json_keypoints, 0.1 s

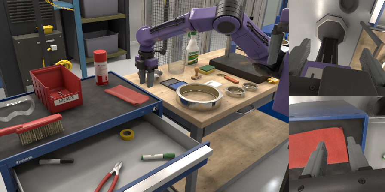R 401 -612 206, 0 -1 -100, -14 99 -1, 39. L 424 -14 474, 0 0 -100, 0 -100 0, 94. Camera 1040 226 683, -53 -71 -46, -80 60 0
{"right": {"points": [401.0, -610.5, 325.9, 404.9, -640.7, 206.2, 396.7, -582.4, 205.7]}, "left": {"points": [423.9, -14.4, 593.8, 424.0, -71.5, 473.8, 423.9, 42.5, 473.8]}}

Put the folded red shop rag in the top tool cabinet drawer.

{"right": {"points": [412.4, -605.3, 315.7, 417.3, -637.5, 196.5, 409.1, -579.2, 194.9]}}
